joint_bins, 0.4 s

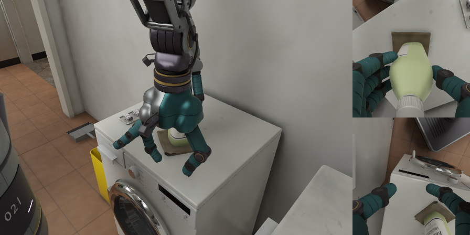R joints -25 52 9 109 -41 39 -81, 531 147 1004, -1 -1 -100, -86 51 1, 69, tips 0 -50 230, 37 162 209, 0 48 233, -37 164 206. L joints 33 29 14 116 -45 37 -58, 558 419 1024, 1 0 -100, -28 96 0, 85, tips 0 58 232, 37 -43 234, 0 -55 235, -37 -50 235. Torso joints 236. Camera 541 -377 1506, 0 83 -56, 100 0 0

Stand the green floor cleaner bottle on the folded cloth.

128 128 128 128 128 128 128 88 128 128 128 128 128 128 128 128 128 128 128 128 127 130 127 128 127 127 129 88 128 132 130 128 127 129 128 126 128 128 125 128 128
